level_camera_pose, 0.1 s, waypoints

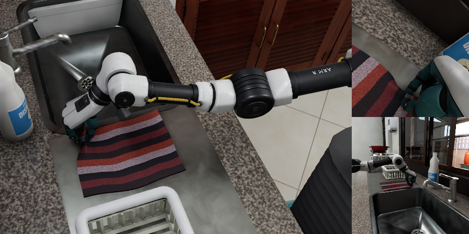R -165 918 629, 1 100 -4, -94 -1 -34, 0, tips 14 37 123, 16 54 125, 6 44 68, -10 40 60, -21 40 54. Camera 1785, 6 79 61, 100 -8 0
R459730407501600496406499466000t500500500i500500500m500500500r500500500l500500500

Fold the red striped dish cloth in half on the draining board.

R459730407501600496406500466000t504530486i506472485m500500499r500500499l501500500
